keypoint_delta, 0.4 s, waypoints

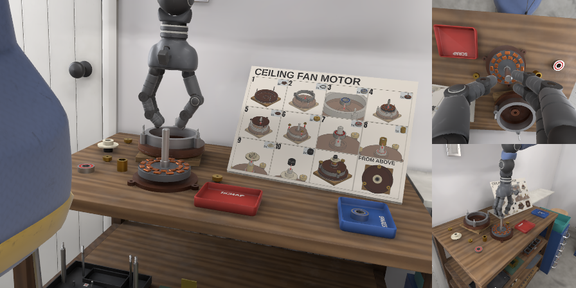R -90 198 922, 0 100 0, -97 0 24, 31, tips 0 -26 177, 15 24 178, -15 31 179. Base. Camera 350, 2 26 96, 100 -7 0

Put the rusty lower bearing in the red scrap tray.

R500498508496501500505501498t500499500i500501501m500495499 B500500500
